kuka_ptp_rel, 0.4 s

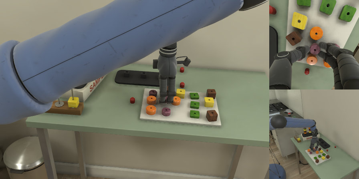R joints -17 116 -1 110 -64 17 -67, 568 -676 44, -2 0 -100, -100 -8 2, 23, tips 0 -23 177, 15 22 178, -15 22 179. Torso joints 604. Base. Camera -336 -565 674, 83 0 -56, 1 -100 1

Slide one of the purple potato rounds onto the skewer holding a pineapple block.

PTP_REL {A1 5.91, A2 4.19, A3 2.67, A4 3.94, A5 -4.36, A6 6.07, A7 5.07}
GRIP(6.1)
SET_thumb({thumb_x 0.0, thumb_y 6.8, thumb_z -4.1})
SET_index({index_x 0.0, index_y -3.0, index_z -1.8})
SET_middle({middle_x 0.0, middle_y -3.6, middle_z -2.8})
